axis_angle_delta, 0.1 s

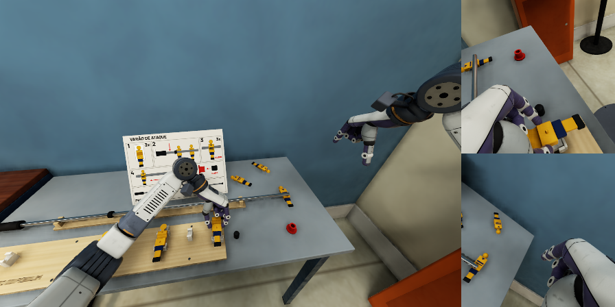R 468 -414 323, 0 0 -100, 100 0 0, 72, tips 15 -12 123, 15 106 124, 6 44 75, -10 40 66, -21 39 60. L 432 -4 78, -38 10 -92, 0 99 10, 16, tips 15 -25 124, 15 -69 125, 7 -44 69, -10 -41 61, -21 -40 55. Base. Camera 137 -12 575, 81 -11 -57, -13 -99 0

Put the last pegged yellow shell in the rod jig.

right position: 0.0 0.0 0.0; gripper: 7.2; thumb: 0.0 0.0 0.0; index: 0.0 0.0 0.0; middle: 0.0 0.0 0.0; ring: 0.0 0.0 0.0; little: 0.0 0.0 0.0
left position: -0.2 0.0 -0.4; rotation: -0.08 0.00 1.00 0.3; gripper: 0.1; thumb: 0.1 -0.8 -0.1; index: 0.1 0.8 -0.1; middle: 0.0 0.0 0.0; ring: 0.0 0.0 0.0; little: 0.0 0.0 0.1
base: 0.0 0.0 0.0
